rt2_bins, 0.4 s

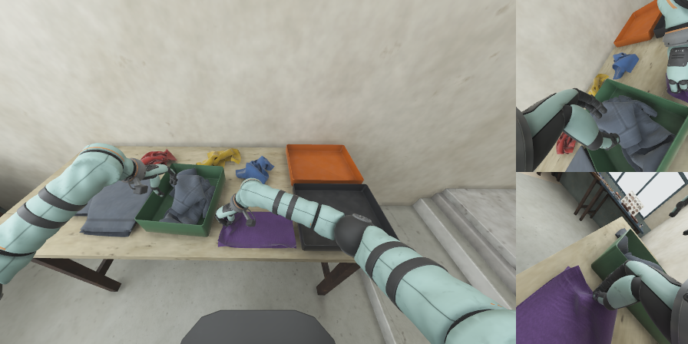R 439 116 841, -1 0 -100, 3 100 0, 0, tips 14 38 102, 15 41 104, 4 44 105. L 476 291 1005, 0 0 -100, -94 34 0, 40, tips 13 -13 104, 18 -65 105, 4 -66 105. Base. Head 0 40. Camera 116 1 1428, 71 0 -70, 0 -100 0

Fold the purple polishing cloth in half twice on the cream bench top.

0 128 139 121 128 128 128 255 128 128 128 128 128 128 128 128 128 128 128 128 128 128 128 128 128 128 128 128 128 128 128 128 128 128 128 128 128 128
